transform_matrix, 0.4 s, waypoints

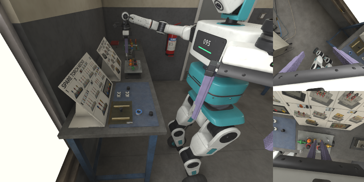R 478 -541 198, 0 1 -100, -8 -100 -1, 17. L 306 378 323, 0 0 -100, 76 -65 0, 128. Base. Camera 532 523 542, -11 -80 -59, -99 13 1
right matrix: 0.997 -0.078 -0.002 0.478 -0.078 -0.997 0.011 -0.541 -0.003 -0.011 -1.000 0.198; gripper: 0.017
left matrix: 0.652 0.758 0.002 0.306 0.758 -0.652 0.002 0.378 0.003 0.001 -1.000 0.323; gripper: 0.128
base: 0.000 0.000 0.000

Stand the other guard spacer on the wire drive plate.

right matrix: 0.997 -0.078 0.002 0.474 -0.078 -0.997 0.002 -0.591 0.002 -0.002 -1.000 0.198; gripper: 0.012
left matrix: 0.653 0.757 0.002 0.306 0.757 -0.653 0.002 0.378 0.003 0.000 -1.000 0.323
